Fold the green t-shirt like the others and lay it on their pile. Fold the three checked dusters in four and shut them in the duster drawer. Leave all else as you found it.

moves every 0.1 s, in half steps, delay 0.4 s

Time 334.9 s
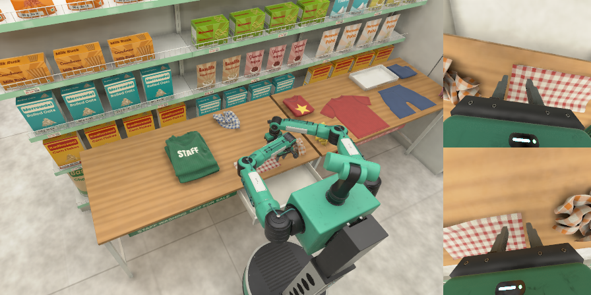C550 R598871563503600494590500543040e680798527 L609870536497600507409500458040e543803470

R513498471 L513498473 B515501501
R515498473 L515498473 B515501500
R516498470 L515498471 B515501500
R516496470 L516498468 B516501500
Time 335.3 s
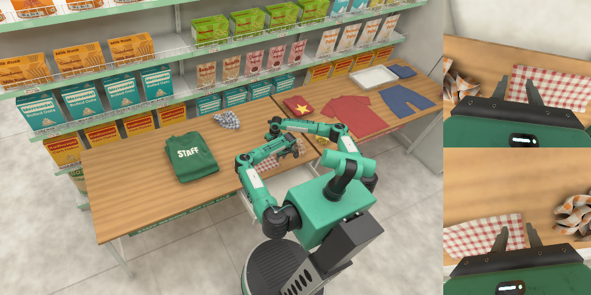C550 R598871563503600494590500543040e682798532 L610870536497600507409501458040e540803474

R516496468 L516498468 B517501500
R516498470 L515498471 B517501500
R516500470 L515500471 B517501500
R516498468e516496499 L516498468 B517501500
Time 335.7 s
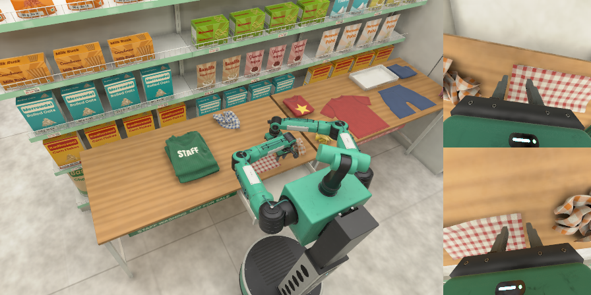C550 R598871563503600494590500543040e684798537 L610870536497600507409500458040e536804479

R516498468 L518498466 B517501500
R516498466 L516498466 B517502501
R516498468 L516498468e502498502 B517502501
R514498469 L515498471 B516501500
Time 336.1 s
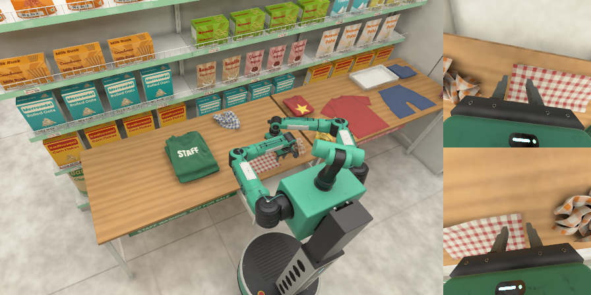C550 R598871564503600494590500543040e685798543 L610870537497600507409500458040e532805485

R514498469 L515498471 B516501500
R518498470 L516498470 B516501500
R515498473 L515498471 B516501500
R513498473 L513498471 B515501500
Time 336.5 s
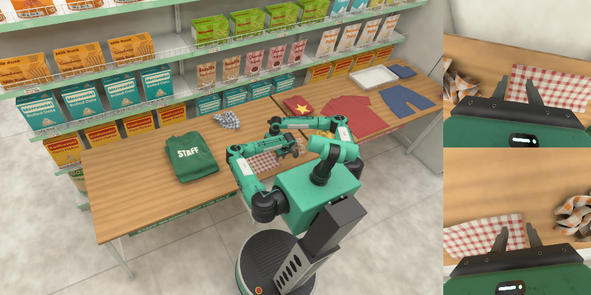C550 R598871564503600494590499543040e686798549 L609870536497600507409501457040e528805491

R513498473 L513498473 B514501500
R513498475 L513498475 B513501500
R511498475 L514498477 B512501500
R510498478 L512498477 B511500500
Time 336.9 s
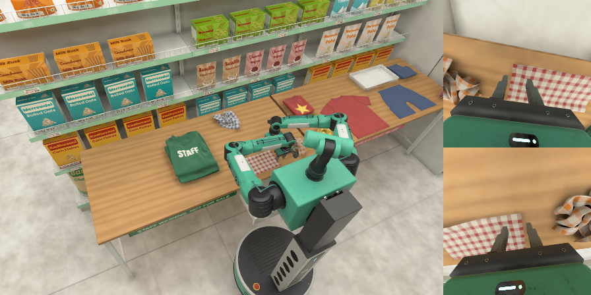C550 R598871564503600494590500543040e687798554 L609870537497600507409500457040e526806497

R508498480 L508498480 B511500500
R509496482 L509498482 B510501501
R507498484 L507498484 B508501500
R505498485e504494499 L505498485 B507500500
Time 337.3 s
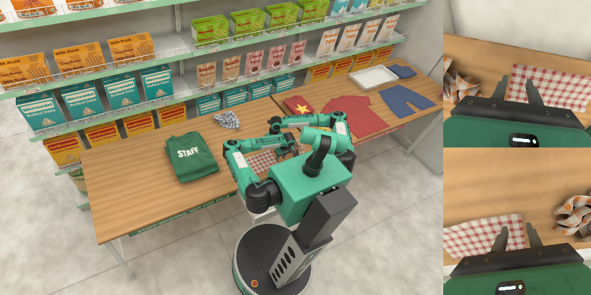C550 R598871564503600494590500543040e687798558 L610870537497600507409501458040e524807502

R507496486 L505498485 B506500500
R506498491 L504498489 B505501500
R502500491 L502500491 B504501500
R501498494
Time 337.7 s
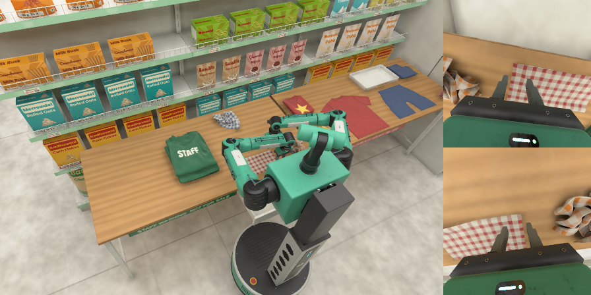C550 R598871564503600494590500543040e687798561 L609870537497600507409501458040e523808506

hold
hold
hold
R497498496
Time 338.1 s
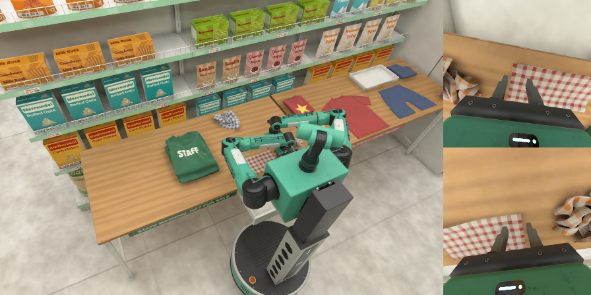C550 R598871564503600494590500543040e687797563 L609870537497600507410501457040e522808508

hold
hold
hold
R499524496498500502503 L499522496498500502503
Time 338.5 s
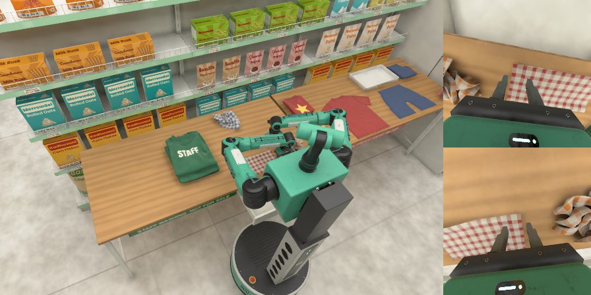C550 R598871564503600494590500543040e687797563 L609870537497600507410500457040e522808508

R499550494497500505496 L499548494497500505496
R499560494497500505500 L501560494497500507500
R499552496497502505500 L501556494497500507500
R499532496499500504500 L499534496
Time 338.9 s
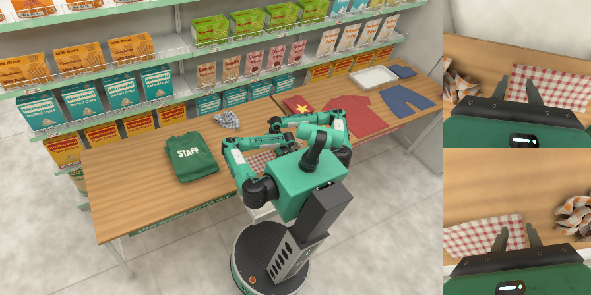C550 R598871564503600494590500543040e687797563 L609870537497600507410500457040e522808508

R499510496500500502500
L499498496
hold
hold
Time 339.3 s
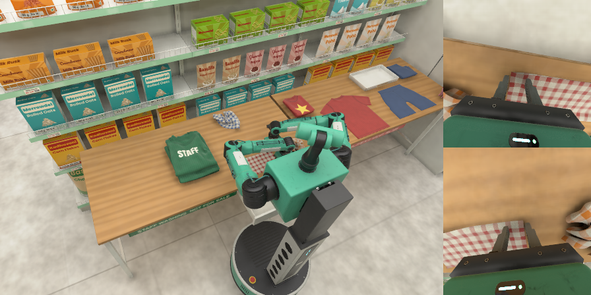C550 R598883563500600491590504542036e687803561 L609883536492600504410495457036e526814507

hold
R498498498 L498498498
hold
R498498498 L498498498
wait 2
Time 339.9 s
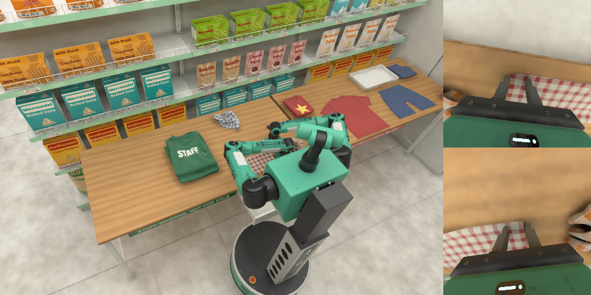C550 R598884563499600491590504543036e688804561 L609883536492600504410495457036e526814506

hold
R500498498 L500502498
R502498498502500500500 L502504498
R502500498 L502504498500498500500
R500502498 L500502498
R500504498 L498502498
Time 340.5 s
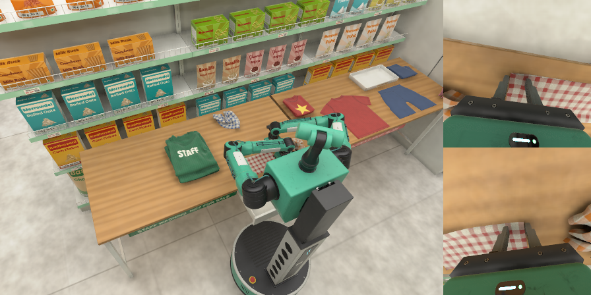C550 R597884563499600491590504543036e687804561 L609883536493600504410495457036e526814506

R500502498500500500493 L498502498500500500493
R497500496 L495502497
R493498495500500500493 L493500495500500500488
R491500494 L493502493
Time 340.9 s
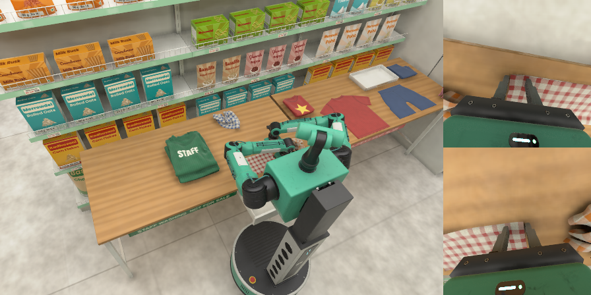C550 R598884563499600492590504543036e688804561 L609884536492600504410495457036e527815506

R493502493500500500490 L493502493500500500490
R493502495500500500490 L491502494500500500490
R493504495500500500495 L493502495500500500496
R493504493 L493502493
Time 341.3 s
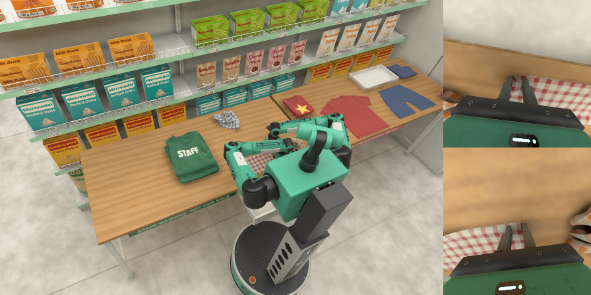C550 R597885563499600492590504543023e687805561 L609884536492600504410495457023e526815506

R493504493500500500495 L493502493502500500495
R493502493500500500495 L491502494
R493502493500500500495 L491502496
hold
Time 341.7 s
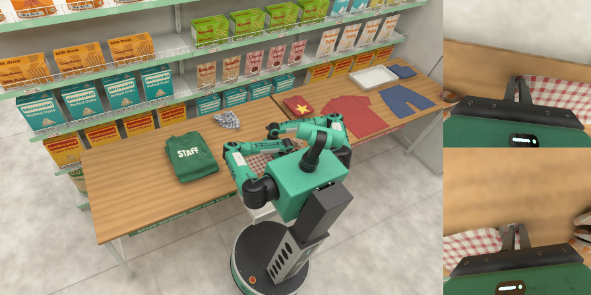C550 R596885562499600492590504543010e686805561 L607884535492600504410495457009e524815506

hold
R499506496
R499504496
L497502496
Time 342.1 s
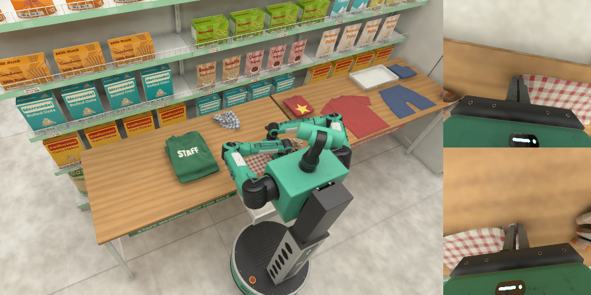C550 R594884562499600492590505543006e685805562 L606884535492600505410495457003e523815505

hold
hold
hold
hold
R497496496500500498500 L495492495500502498500
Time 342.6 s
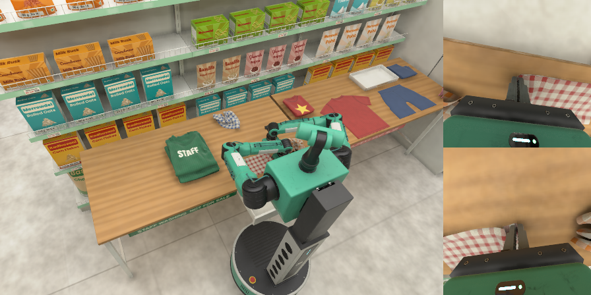C550 R594884562499600492590505543005e684805562 L606884534492600504410495457003e523815505

R495486495 L491482494
R488476492501500496500 L488470490
R483464487 L485460487500500498500
R478460484501500496500 L481458485501500496500
R477462486503500495500 L477462486501500496500
R473464487503500493500 L473466487503502495500
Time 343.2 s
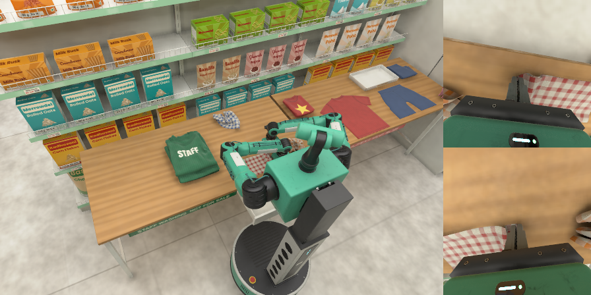C550 R593883561499600492590504543002e684805562 L605883534493600504410496457003e521815505

R471466485503500493500 L473468485503502495500
R468468484503500495500 L470470484503500493500
R466472482503498495500 L470472484503500493500e456484486
R466474482503498493500 L468474484503500493500
